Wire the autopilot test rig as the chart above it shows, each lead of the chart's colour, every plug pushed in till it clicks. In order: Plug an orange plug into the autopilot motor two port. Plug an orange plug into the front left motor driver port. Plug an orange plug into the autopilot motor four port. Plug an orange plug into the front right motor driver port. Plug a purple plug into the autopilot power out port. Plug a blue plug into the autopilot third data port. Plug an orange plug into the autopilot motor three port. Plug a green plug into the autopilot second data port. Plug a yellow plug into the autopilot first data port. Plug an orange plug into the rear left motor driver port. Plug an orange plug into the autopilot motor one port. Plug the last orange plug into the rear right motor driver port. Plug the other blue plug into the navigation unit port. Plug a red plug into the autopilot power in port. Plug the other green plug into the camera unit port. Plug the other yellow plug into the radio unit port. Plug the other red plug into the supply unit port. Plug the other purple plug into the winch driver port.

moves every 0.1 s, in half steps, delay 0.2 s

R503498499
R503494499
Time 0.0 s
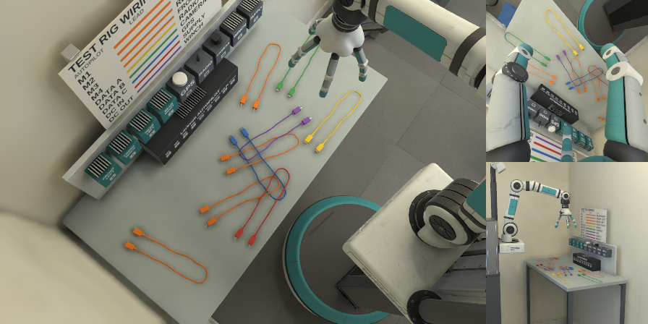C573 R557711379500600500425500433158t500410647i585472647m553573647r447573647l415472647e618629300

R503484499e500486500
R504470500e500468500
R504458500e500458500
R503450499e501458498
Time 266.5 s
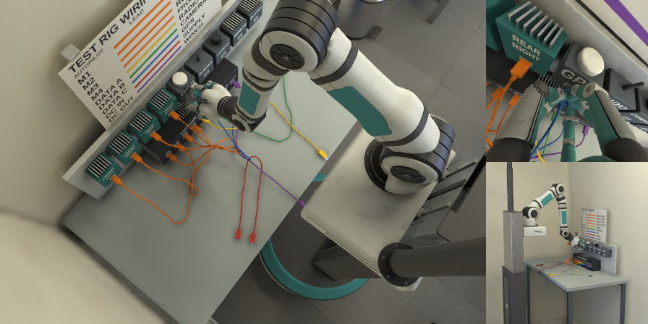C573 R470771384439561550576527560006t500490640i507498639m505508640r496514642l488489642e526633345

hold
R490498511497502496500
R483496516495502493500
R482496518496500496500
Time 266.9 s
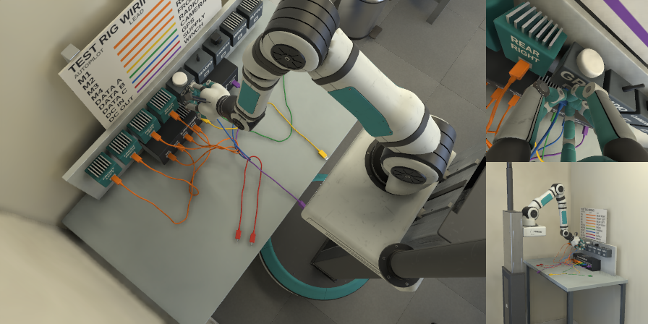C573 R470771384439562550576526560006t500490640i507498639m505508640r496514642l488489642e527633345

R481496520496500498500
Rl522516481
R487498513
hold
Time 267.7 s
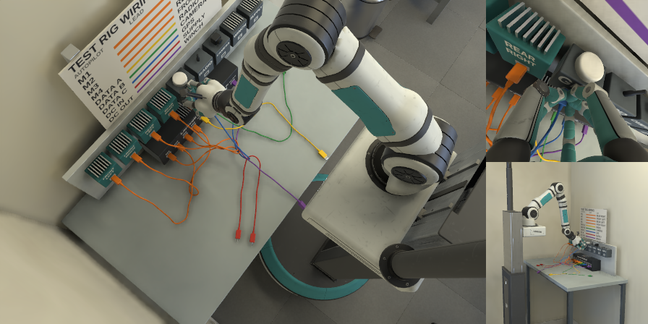C573 R469771385442566548577525559006t500490641i507498639m505508640r496514642l488489642e528631345

R508498497i500500499
R509498496t500500499i500500498m500501499r500500499l500501499
R513498491t500500499i500500499m500500499l499501499
R520498488t500496500i504499500m503504501r497502500l496500500
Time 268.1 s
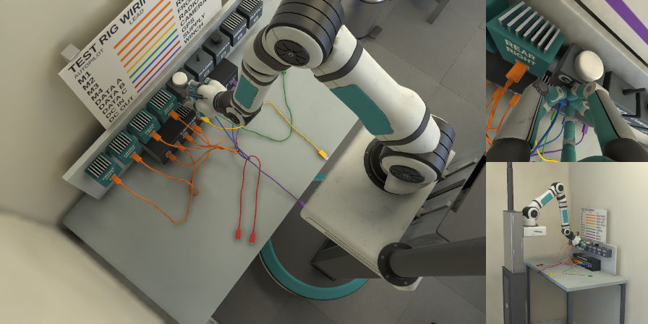C573 R469771385442566548577525559011t500488642i509497640m506510641r495517643l486487643e528631345

R522496487t500496501i505498502m503503502r497501500l496502501
R524492483t500489504i511496505m507509504r493504502l491502503
R529490479t500486505i515495506m509511505r491507503l488501503
R532480476500496500500t500487504i514496505m508510504r491507503l490501503
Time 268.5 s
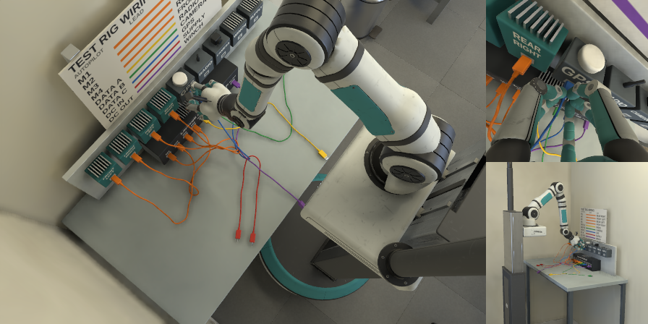C573 R473771382442566548577525559017t500484642i513496641m509513642r492518643l483489643e529629343

R534472472500490500500t500495502i507498503m504505503r496502502l496501502
R529466470499480502500t500496501i505498501m503504501r496503501l496501501
R522466466498470504500t500495500i506498500m504505500r496504500l495499500
R516472463498460504500m503505500l495499500
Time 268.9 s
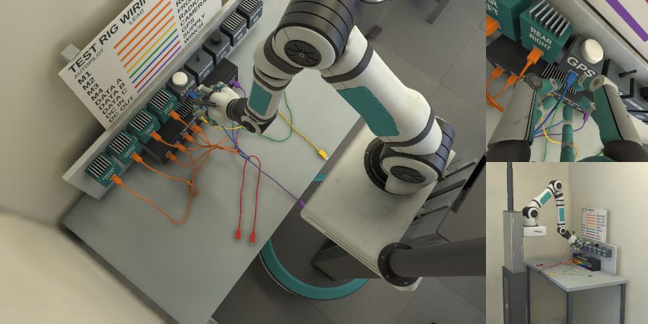C573 R479766376439566545574525563040t500472646i527492646m516523646r484523646l473490647e534623341

R514480462499452502500i504499500
R517490457497448501500
R524500447498446499500t500499500
R530512437501446498500
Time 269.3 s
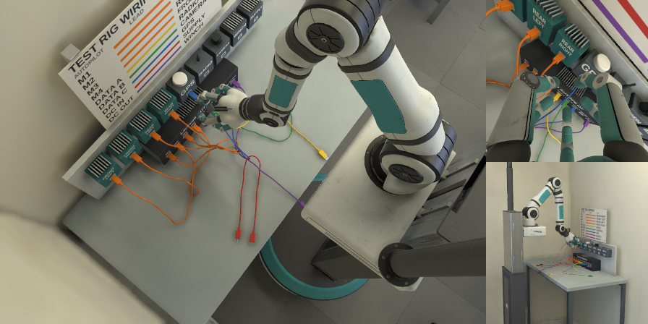C573 R482761367427565523550527582051t500467646i532490646m519527646r480527646l468489647e541619346

R535526426501446498500
R539540414501448498500
R539550408501450498500
R539552405499450497500
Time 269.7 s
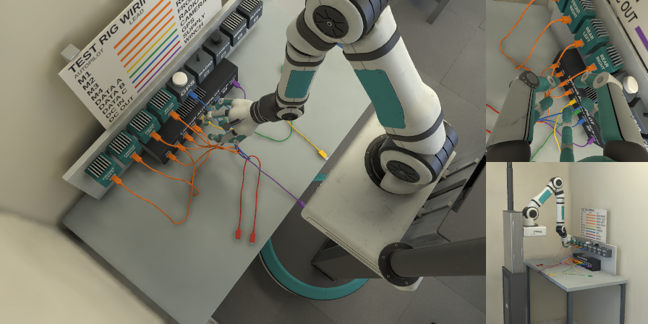C573 R488765351425566493514526596052t500466646i532490646m519528646r480528646l468489647e540623352

R540552406498452499500
R544550408500450500500
R547546412499446497500
R547540416498446499500
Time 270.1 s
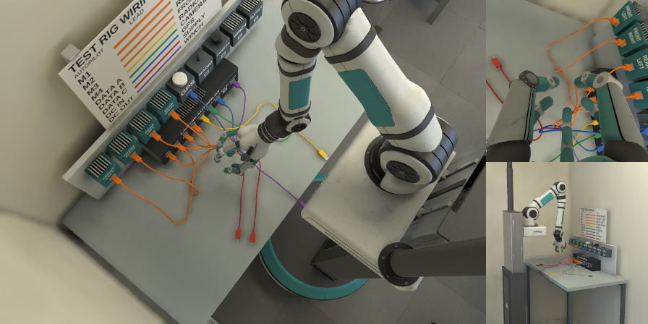C573 R497777329433567467479525594052t500466646i532490646m519528646r480528646l468489647e531634355

R544538421498446499500
R541538422500446500500
R538536425499448502500
R535536430498450504500
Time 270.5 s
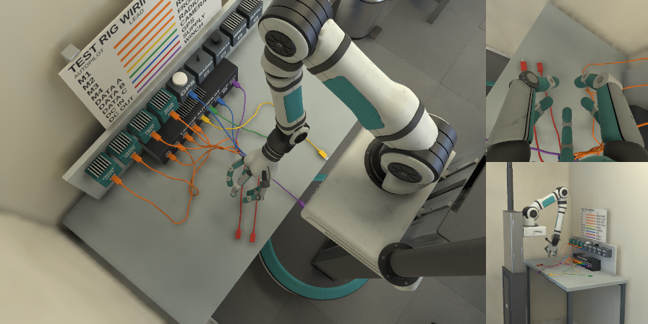C573 R507786310453568444443526578052t500466646i532490646m519528646r480528646l468489647e523644352

R534534437498452504500
R529532443498460504500
R524532452498468504500
R517528462499478502500
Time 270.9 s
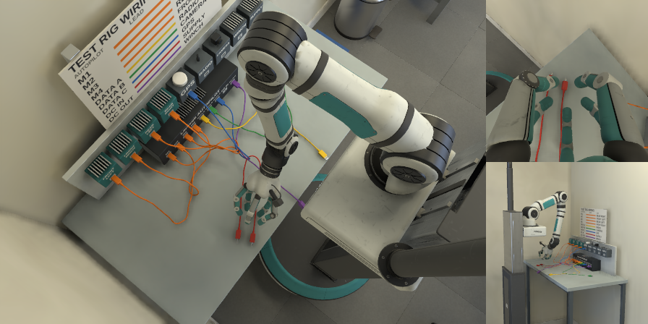C573 R514794295475566429418524552052t500466646i532490646m519528646r480528646l468489647e514653344

R511522474500488500500
R506510487
R504502497
R502498501499500502500
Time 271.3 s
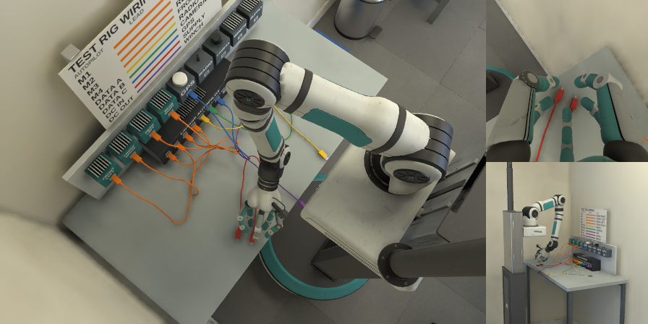C573 R518800287485566426411524540052t500466646i532490646m519528646r480528646l468489647e510659339

hold
hold
R496506496500498500500
R492516489500494500500
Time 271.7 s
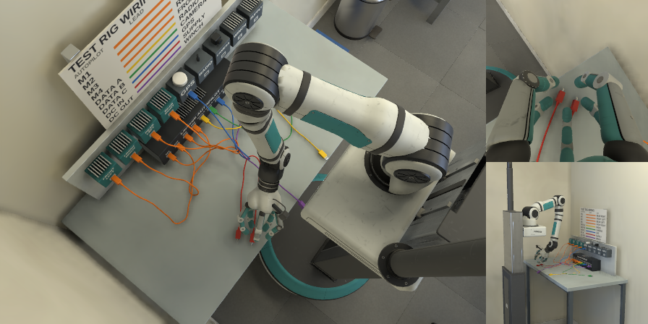C573 R518800287484565426411523539052t500466646i532490646m519528646r480528646l468489647e510659339

R491524487500492500500
R491530487502494501500
R492530489502496501500
R496528494500496500500
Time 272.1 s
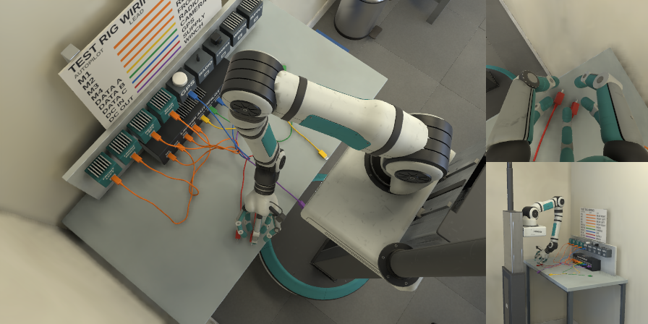C573 R515804284488565425410524536052t500466646i532490646m519528646r480528646l468489647e508664335

R499522497
R503514499t500501500i499500500m500499500r500499500l502501499
R502508501t500505500i496501500m498496500r503496500l505502499
R502506501t500508500i493502500m496493500r504494500l508503500
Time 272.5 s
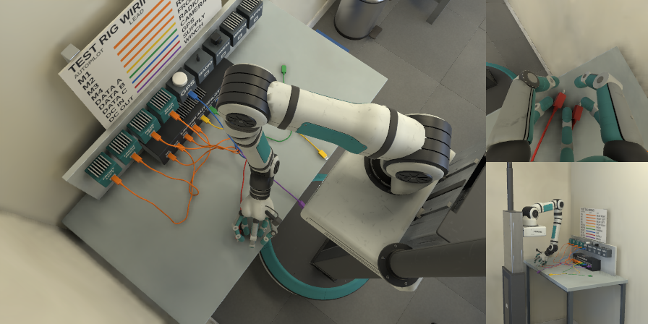C573 R514810283489565425409523534052t500466646i532490646m519528646r480528646l468489647e507669334

R503506499t500510500i490503500m494491500r505492500l510504500
R503506499t500511500i489503500m493491500r505491500l509504500
Rt500503499i495501498m497496498r502496499l504502498
R503502499t500509495i487504492m492489492r507488493l513505492
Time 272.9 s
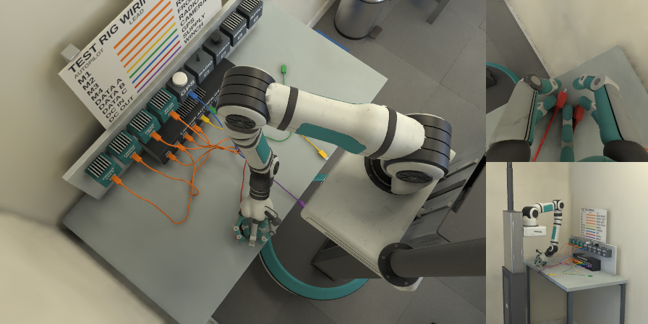C573 R514812283489566425409523534035t500475646i525492646m515521647r486521646l477492646e506670333

R503502499t500515490i478507485m486481484r513479484l523509484
Rt500520487i474509481m484478480r516475479l527511479
Rt500514491i482506487m488484487r511477483l522513483
Rt500509494i487505491m490487489r508480485
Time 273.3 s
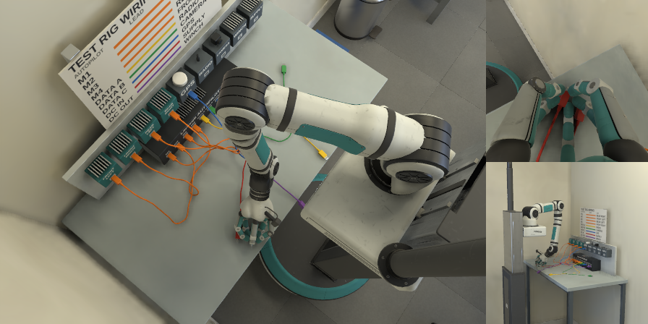C573 R514813283489566425409523534010t500487641i509496638m506508639r496515641l487490642e506671333

Ri488504491
hold
R502490501
R502480501
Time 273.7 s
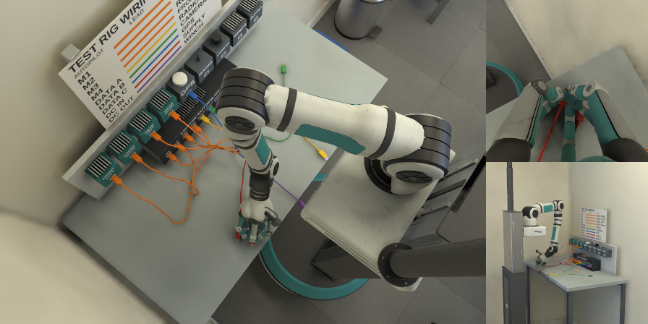C573 R514812283489566425409523534007t500489639i507497637m506508638r497514640l488489641e506671333

R500472504499502502500
R498464508499506502500
R492454521500516504500
R484446532500526509500
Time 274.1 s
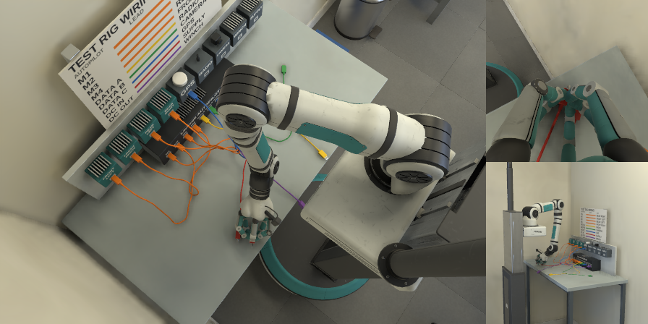C573 R514808284488565425409523535007t500489639i507497637m506508638r497514640l488489641e508665334

R478444547501536512500
R476446557500546513500
R477452564499550515500
R478458565501552516500
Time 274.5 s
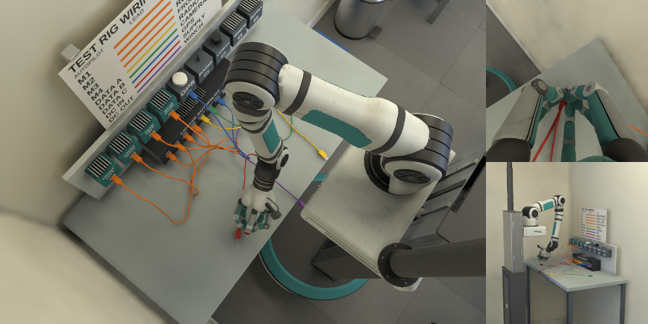C573 R509796292467564431418517555007t500489639i507497637m506508638r497514640l488489641e513655343

R479464568502554514500
R482466572499554515500
R486464585499552515500
R492464601499550515500
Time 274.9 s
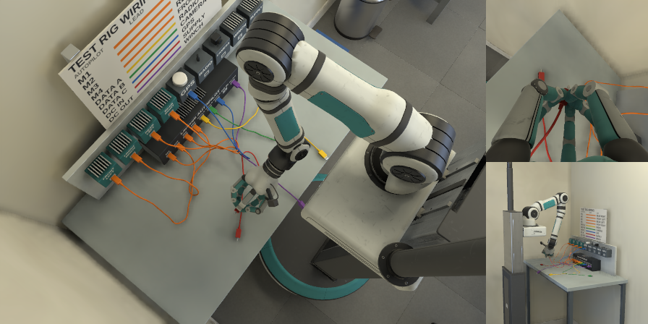C573 R502788308436559451445509583007t500489639i507497637m506508638r497514640l488489641e518653352

R499464609500542513500
R506466613499534511500
R517468614500528509500
R526472614502524505500
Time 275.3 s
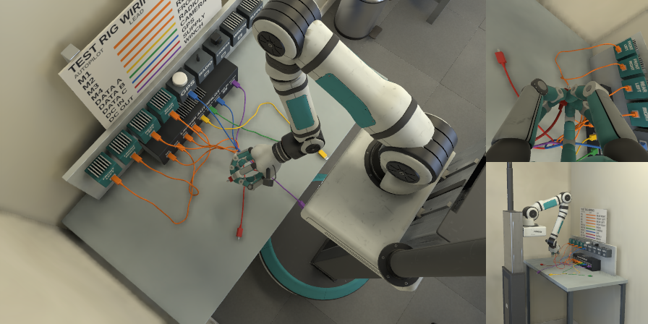C573 R500780331418551476475506597007t500489639i507497637m506508638r497514640l488489641e530650368

R533480613501524503500
R537490613500526500500
R537502613497530496500
R535514609495534493500
